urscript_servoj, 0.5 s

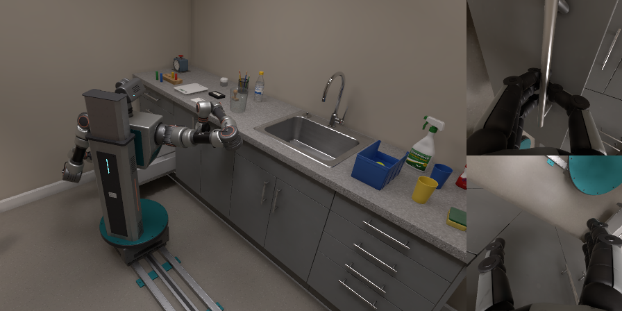R joints 54 114 -32 142 -63 93 126, 223 -385 790, 0 0 -100, 0 100 0, 126, tips 0 -75 145, 23 74 147, 0 74 147, -23 74 147. L joints -20 15 36 104 79 -69 110, 412 472 381, 72 -48 -50, 42 -28 87, 0, tips 0 4 143, 23 2 144, 0 -7 148, -23 2 144. Torso joints 371. Base. Camera -1311 -868 1679, 84 16 -51, 23 -97 8
servoj([0.9349, 1.9820, -0.5579, 2.4731, -1.0956, 1.6284, 2.2009]) # right
rq_move(0) # right
set_thumb([0.000, -0.075, 0.145]) # right
set_index([0.023, 0.074, 0.147]) # right
set_middle([0.000, 0.074, 0.147]) # right
set_ring([-0.023, 0.074, 0.147]) # right
servoj([-0.3491, 0.2693, 0.6228, 1.8219, 1.3751, -1.2107, 1.9163]) # left
rq_move(255) # left
set_thumb([0.000, 0.004, 0.143]) # left
set_index([0.023, 0.002, 0.144]) # left
set_middle([0.000, -0.007, 0.148]) # left
set_ring([-0.023, 0.002, 0.144]) # left
set_torso([0.371])
set_base([0.000, 0.000, 0.0000])

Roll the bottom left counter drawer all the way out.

servoj([0.9362, 1.9832, -0.5598, 2.4736, -1.0959, 1.6279, 2.1998]) # right
servoj([-0.3749, 0.2791, 0.6549, 1.8173, 1.4108, -1.2275, 1.8924]) # left
set_thumb([0.000, -0.010, 0.135]) # left
set_index([0.023, 0.007, 0.142]) # left
set_middle([0.000, 0.006, 0.142]) # left
set_ring([-0.023, 0.007, 0.142]) # left
set_base([0.000, 0.000, 0.0001])
